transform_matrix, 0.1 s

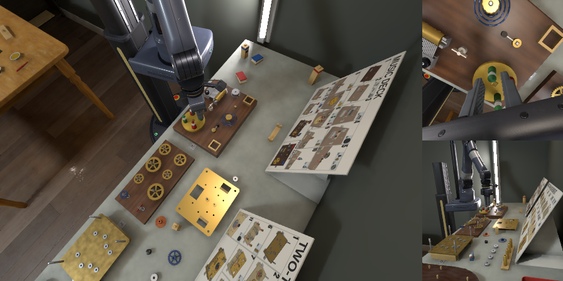R 271 -251 99, 1 0 -100, 59 -81 0, 27. Base. Camera 504 -592 720, -22 37 -90, 93 37 -8
matrix: 0.809 0.588 0.006 0.271 0.588 -0.809 -0.001 -0.251 0.004 0.004 -1.000 0.099; gripper: 0.027
base: 0.000 0.000 0.000

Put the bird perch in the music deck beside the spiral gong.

matrix: 0.866 0.500 0.000 0.276 0.500 -0.866 0.005 -0.274 0.003 -0.004 -1.000 0.119; gripper: 0.033
base: 0.000 0.000 -0.001
